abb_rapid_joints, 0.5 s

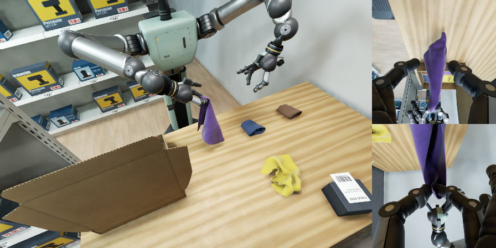R joints 126 38 -126 98 -15 43 0, 578 -22 342, -1 77 -64, -100 -1 0, 0, tips 0 -11 143, 23 78 145, 0 5 145, -23 77 145. L joints 132 41 -126 88 -66 48 -43, 578 224 323, -1 -40 -92, 100 -7 2, 39, tips 0 29 145, 23 -102 129, 0 -28 147, -23 -101 131. Torso joints 734. Base. Camera 1082 -229 805, -65 15 -74, 35 93 -12
T_ROB_R: MoveAbsJ [126.0,38.0,-126.4,97.7,-15.0,43.2,-0.2], vmax, fine, tool0;
T_ROB_R: g_MoveTo 0.0;
T_ROB_R: Set_thumb [0.0,-10.6,143.5];
T_ROB_R: Set_index [23.0,78.0,145.0];
T_ROB_R: Set_middle [0.0,5.5,144.6];
T_ROB_R: Set_ring [-23.0,77.0,144.7];
T_ROB_L: MoveAbsJ [132.2,41.4,-126.0,88.0,-65.5,47.9,-43.3], vmax, fine, tool0;
T_ROB_L: g_MoveTo 39.4;
T_ROB_L: Set_thumb [0.0,29.2,144.8];
T_ROB_L: Set_index [23.0,-102.5,129.3];
T_ROB_L: Set_middle [0.0,-27.9,146.5];
T_ROB_L: Set_ring [-23.0,-100.5,131.0];
Set_torso [734.4];
Set_base [0.0,0.0,0.0];

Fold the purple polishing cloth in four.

T_ROB_R: MoveAbsJ [133.0,29.6,-126.4,93.9,-27.2,47.0,-0.2], vmax, fine, tool0;
T_ROB_R: Set_thumb [0.0,-3.3,140.3];
T_ROB_R: Set_index [23.0,77.9,145.1];
T_ROB_R: Set_middle [0.0,-5.7,138.9];
T_ROB_R: Set_ring [-23.0,77.1,144.6];
T_ROB_L: MoveAbsJ [123.8,51.3,-121.8,89.6,-57.3,47.5,-40.1], vmax, fine, tool0;
T_ROB_L: Set_thumb [0.0,29.3,144.8];
T_ROB_L: Set_index [23.0,-102.4,129.4];
T_ROB_L: Set_middle [0.0,-28.3,146.5];
T_ROB_L: Set_ring [-23.0,-103.8,127.9];
Set_base [0.1,0.2,0.0];
